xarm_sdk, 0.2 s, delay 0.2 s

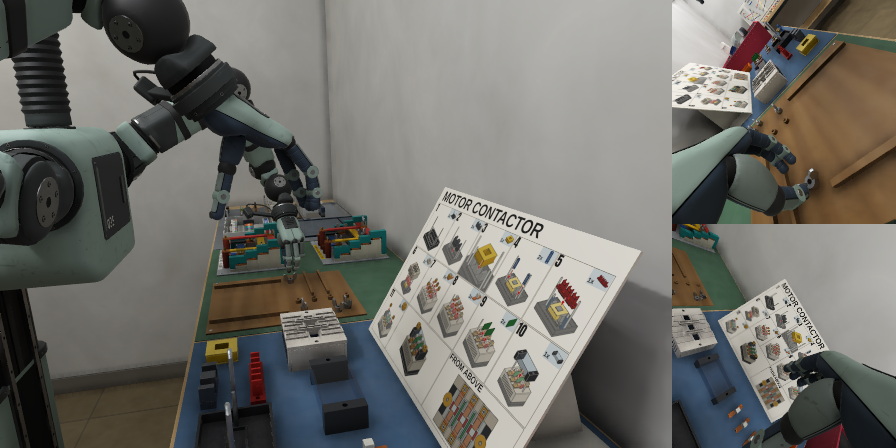R 369 -294 304, -1 0 -100, 95 30 -1, 81, tips 13 -10 103, 18 89 104, 3 90 105, -11 90 102. L 421 274 46, 0 -1 -100, -24 97 -1, 24, tips 13 -21 105, 20 -58 105, 5 -57 105, -8 -34 56. Base. Camera 367 -780 394, 16 96 -23, 98 -17 -4
right.set_servo_cartesian([368.7, -294.1, 304.0, -179.7, -0.2, 107.5])
right.set_gripper_position(850)
right.move_thumb(12.5, -10.4, 103.3)
right.move_index(17.8, 89.0, 104.3)
right.move_middle(3.3, 89.6, 105.3)
right.move_ring(-10.5, 89.9, 102.2)
left.set_servo_cartesian([421.2, 273.7, 45.6, -179.7, -0.1, -166.2])
left.set_gripper_position(248)
left.move_thumb(13.0, -21.1, 104.8)
left.move_index(20.1, -57.5, 105.3)
left.move_middle(5.2, -56.9, 104.7)
left.move_ring(-8.3, -33.6, 55.6)
base.move(0.0, 0.0, 0.0)

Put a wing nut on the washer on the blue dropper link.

right.set_servo_cartesian([368.7, -294.5, 303.9, -179.8, -0.2, 107.5])
left.set_servo_cartesian([420.7, 274.0, 39.6, -179.7, 0.3, -166.2])
left.move_thumb(13.0, -21.0, 104.9)
left.move_index(20.1, -57.4, 105.3)
left.move_middle(5.2, -56.8, 104.7)
left.move_ring(-8.3, -34.2, 55.6)
